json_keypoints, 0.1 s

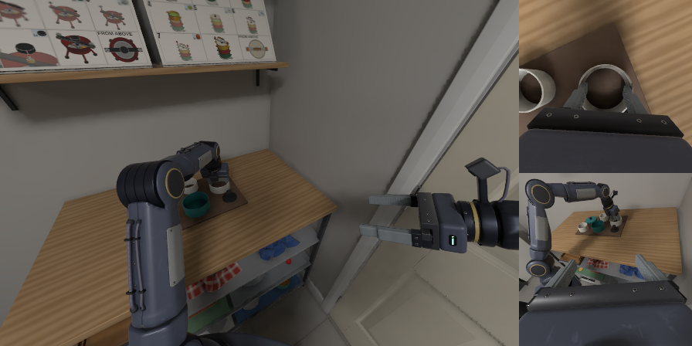R 346 -153 282, 32 84 -43, 90 -41 -14, 110. L 634 350 44, 33 9 -94, 25 -97 0, 66. Base. Camera 57 20 562, 79 18 -59, 23 -97 0
{"right": {"points": [308.1, -254.0, 333.3, 287.8, -126.0, 290.6, 405.0, -179.3, 272.9]}, "left": {"points": [594.7, 339.8, 156.9, 644.8, 308.5, 43.8, 623.1, 392.1, 44.1]}, "base": [0.0, 0.0, 0.000]}

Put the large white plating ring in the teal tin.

{"right": {"points": [308.1, -253.9, 333.2, 287.8, -125.9, 290.6, 405.0, -179.2, 272.9]}, "left": {"points": [594.6, 339.4, 156.9, 645.9, 302.8, 43.8, 621.6, 397.0, 44.1]}, "base": [0.1, 0.1, 0.000]}
